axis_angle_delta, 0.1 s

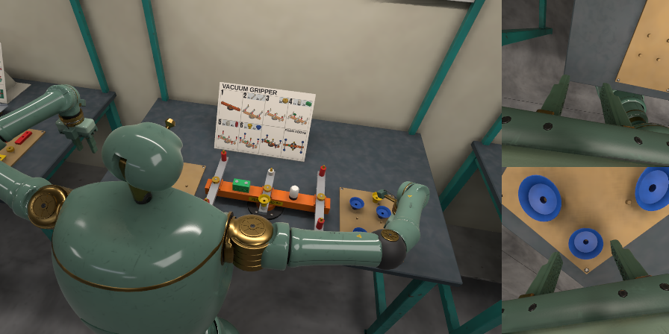R 363 -682 77, 0 0 -100, 86 -50 0, 70. L 390 402 243, 0 0 -100, -1 -100 0, 45. Base. Camera -317 -293 1019, 68 11 -72, 18 -98 3

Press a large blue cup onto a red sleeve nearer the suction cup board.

right position: 0.0 0.0 0.0; rotation: -0.97 -0.26 0.00 0.1
left position: 0.0 0.0 0.0
base: 0.0 0.0 0.0
